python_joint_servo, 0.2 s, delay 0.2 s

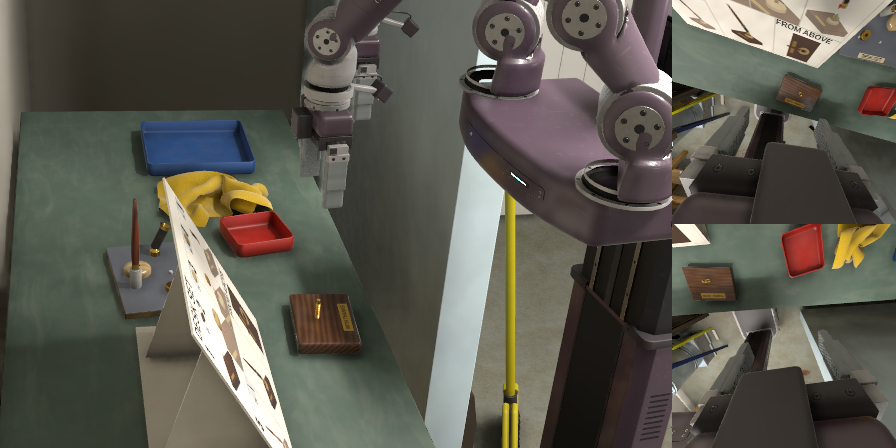R joints 33 4 21 134 0 22 -33, 263 -320 1154, 0 0 -100, 0 -100 0, 94. L joints -32 36 3 103 0 39 32, 411 -35 1148, 0 0 -100, 0 -100 0, 94. Torso joints 905. Base. Camera 915 1327 1847, -32 -82 -46, -94 32 8
right.servo_j([0.570, 0.067, 0.363, 2.333, 0.001, 0.379, -0.571])
right.gripper.move(0.094)
left.servo_j([-0.567, 0.621, 0.047, 1.792, -0.001, 0.682, 0.566])
left.gripper.move(0.094)
torso.move(0.905)
base.move(0.000, 0.000, 0.000)

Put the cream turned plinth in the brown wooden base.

right.servo_j([0.550, 0.059, 0.362, 2.341, -0.006, 0.379, -0.544])
left.servo_j([-0.554, 0.616, 0.050, 1.800, 0.004, 0.676, 0.551])
base.move(-0.015, -0.081, 0.046)
